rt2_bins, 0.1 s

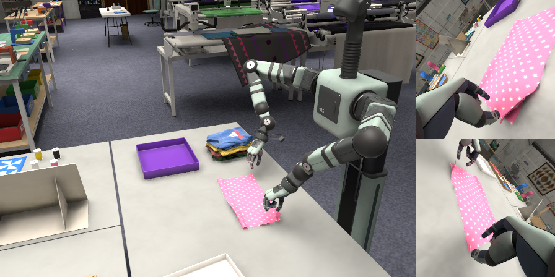R 379 -143 59, 3 2 -100, 88 47 3, 17, tips 12 19 105, 13 60 106, 5 37 62, -8 34 55. L 448 175 53, 0 0 -100, -94 34 0, 16, tips 13 -19 105, 13 -60 106, 6 -37 62, -8 -34 55. Base. Camera 989 1163 893, -26 -86 -44, -95 30 -3

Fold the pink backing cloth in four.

0 128 128 129 128 128 128 201 128 128 128 128 128 128 128 128 128 128 128 128 128 128 129 128 128 128 203 128 128 128 128 128 128 128 128 128 128 128 128 128 128 128
